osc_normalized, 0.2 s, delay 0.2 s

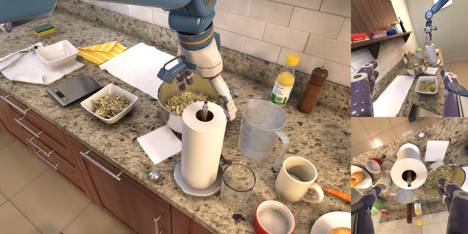R 570 -370 289, 24 -7 -97, 28 96 0, 119, tips 0 -69 145, 12 68 147, -12 68 147. L 544 254 343, 40 -92 -6, -85 -34 -40, 126, tips 0 75 145, 12 -74 147, -12 -74 147. Camera 197 -564 633, 58 43 -69, 59 -81 -1

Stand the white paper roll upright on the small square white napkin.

[0.002, 0.002, -0.042, 0.000, 0.000, 0.000, -0.90, 0.000, 0.000, 0.000, 0.000, 0.000, 0.000, 0.000, 0.000, 0.000, 0.000, 0.000, 0.000, 0.000, 0.000, 0.000, -1.00, 0.000, 0.000, 0.000, 0.000, 0.000, 0.000, 0.000, 0.000, 0.000]
